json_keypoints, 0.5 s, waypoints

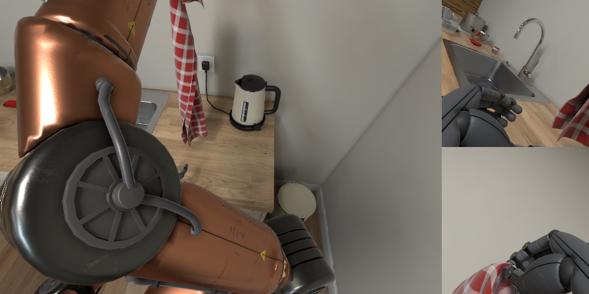R 539 -304 682, 75 -30 -59, 20 -74 64, 0, tips 16 42 101, 17 52 106, 4 46 103, -11 45 102. L 464 -161 120, 54 -82 -17, -84 -55 0, 44, tips 13 -11 105, 18 -68 106, 3 -67 105, -10 -69 102. Head -36 52. Camera 41 -44 749, 50 -36 -79, -59 -81 0
{"right": {"points": [449.3, -267.4, 752.5, 537.4, -296.4, 675.7, 541.4, -311.2, 688.5], "thumb": [15.7, 41.9, 101.1], "index": [16.6, 52.3, 105.6], "middle": [4.0, 45.6, 103.1], "ring": [-10.9, 44.8, 101.9]}, "left": {"points": [399.3, -62.2, 140.6, 437.3, -178.5, 119.6, 490.6, -143.7, 119.8], "thumb": [12.5, -11.2, 104.6], "index": [17.6, -67.6, 105.5], "middle": [3.5, -67.2, 105.1], "ring": [-10.4, -68.5, 102.3]}, "head": [-0.626, 0.910]}

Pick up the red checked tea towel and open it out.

{"right": {"points": [449.3, -267.2, 752.6, 537.4, -296.1, 675.9, 541.4, -310.9, 688.7], "thumb": [18.3, 68.4, 81.7], "index": [16.1, 28.9, 94.7], "middle": [3.6, 38.4, 99.0], "ring": [-10.9, 44.7, 101.9]}, "left": {"points": [439.0, -81.5, 142.9, 481.7, -194.7, 121.9, 525.7, -165.9, 122.0], "thumb": [12.5, -16.2, 104.6], "index": [17.6, -60.7, 105.5], "middle": [3.5, -61.2, 105.1], "ring": [-10.4, -62.4, 102.3]}}
